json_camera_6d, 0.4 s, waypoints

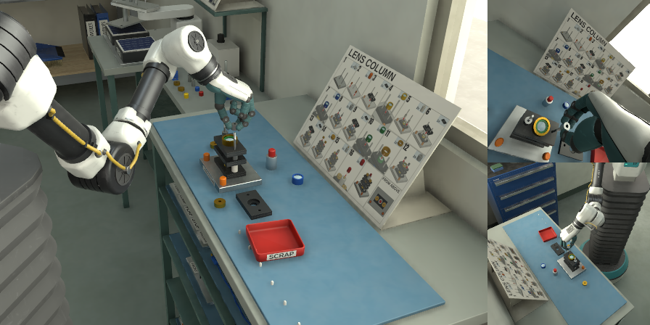R -23 -89 1253, -1 86 51, 98 -10 19, 7, tips 15 36 124, 24 58 125, 7 57 126, -10 42 57, -22 41 51. Base. Camera 1593, 1 -86 -51
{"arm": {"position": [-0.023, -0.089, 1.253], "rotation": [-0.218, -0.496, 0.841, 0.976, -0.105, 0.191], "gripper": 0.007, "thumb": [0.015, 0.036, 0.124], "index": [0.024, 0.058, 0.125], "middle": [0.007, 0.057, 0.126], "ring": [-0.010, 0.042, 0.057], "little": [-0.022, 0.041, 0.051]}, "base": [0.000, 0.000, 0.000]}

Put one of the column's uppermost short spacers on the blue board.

{"arm": {"position": [0.016, -0.075, 1.243], "rotation": [-0.318, -0.482, 0.816, 0.948, -0.154, 0.279], "gripper": 0.000, "thumb": [0.016, 0.043, 0.122], "index": [0.023, 0.055, 0.124], "middle": [0.006, 0.052, 0.124], "ring": [-0.010, 0.042, 0.057], "little": [-0.021, 0.041, 0.052]}, "base": [0.000, 0.000, 0.000]}
